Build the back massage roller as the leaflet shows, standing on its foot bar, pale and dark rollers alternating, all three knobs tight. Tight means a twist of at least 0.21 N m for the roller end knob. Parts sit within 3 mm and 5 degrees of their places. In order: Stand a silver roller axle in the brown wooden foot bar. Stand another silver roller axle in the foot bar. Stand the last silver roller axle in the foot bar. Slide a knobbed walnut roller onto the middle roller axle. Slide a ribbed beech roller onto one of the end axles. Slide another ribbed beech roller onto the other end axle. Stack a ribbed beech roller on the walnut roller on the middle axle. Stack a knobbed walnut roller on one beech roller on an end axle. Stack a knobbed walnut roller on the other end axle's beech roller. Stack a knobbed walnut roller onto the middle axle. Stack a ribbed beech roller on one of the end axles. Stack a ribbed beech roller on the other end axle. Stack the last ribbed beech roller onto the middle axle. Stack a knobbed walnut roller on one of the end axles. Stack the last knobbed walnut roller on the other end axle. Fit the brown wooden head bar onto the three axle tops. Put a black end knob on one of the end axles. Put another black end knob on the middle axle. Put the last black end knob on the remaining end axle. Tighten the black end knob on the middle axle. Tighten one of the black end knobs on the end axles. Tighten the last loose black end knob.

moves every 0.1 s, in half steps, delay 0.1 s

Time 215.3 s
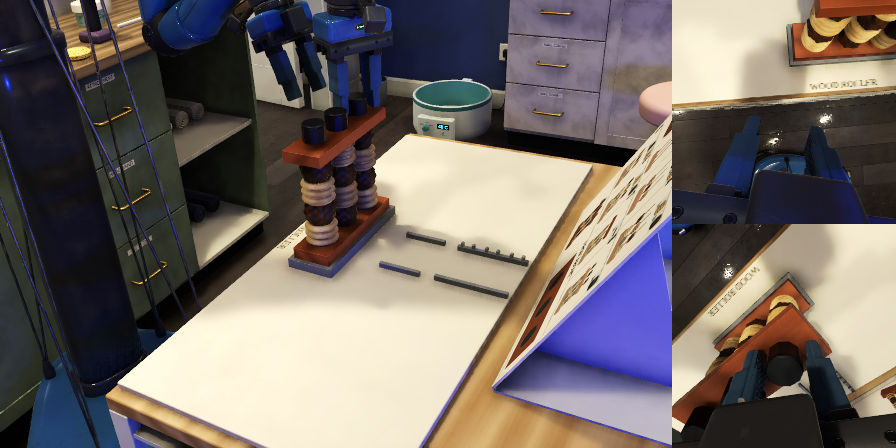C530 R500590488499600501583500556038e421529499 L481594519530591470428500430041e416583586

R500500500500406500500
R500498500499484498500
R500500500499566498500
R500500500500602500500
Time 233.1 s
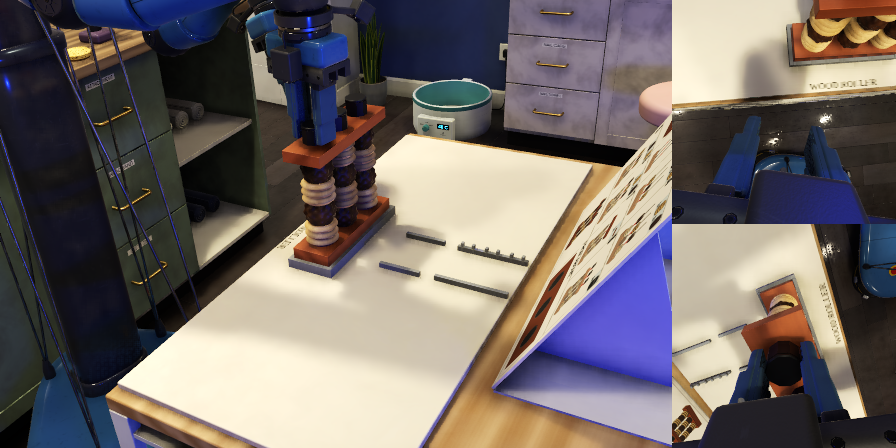C530 R485589463499600500426499567030e410543487 L481594519530591470428500430041e416583586

R500498500500608500508
R500500500500600500500
R500500500499562498500
hold
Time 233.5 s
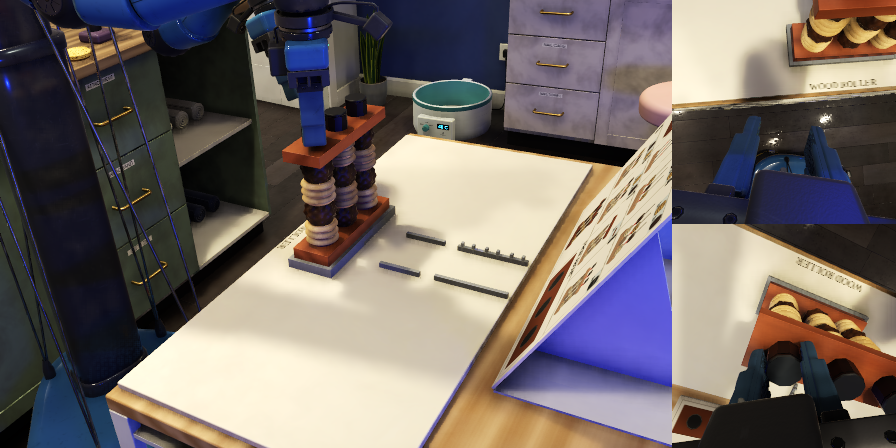C530 R485589464499600501502499600037e411543487 L481594519530591470428500430041e416583586

R498500501500502500500
R500498500
R500498500500500500500
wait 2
R500498500500454500500
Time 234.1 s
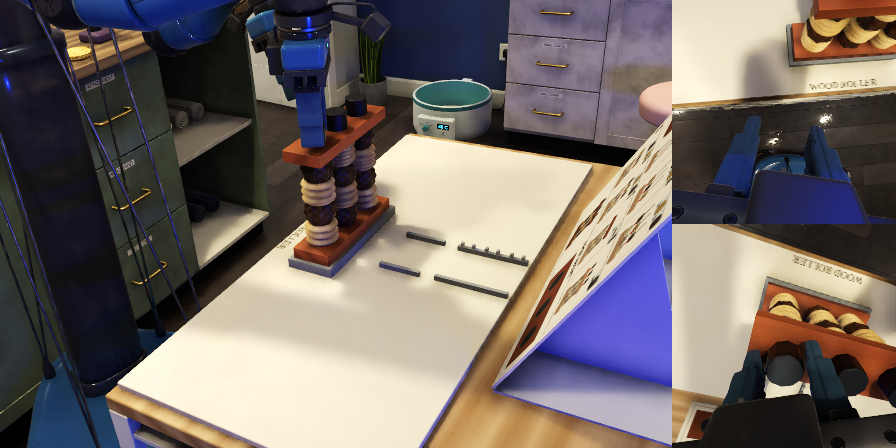C530 R485589464499600500506500600038e410543487 L481594519530591470428500430041e416583586

R500498500500408500500
R500500500500394500500
R500502500500394500500
R500502500500392500500
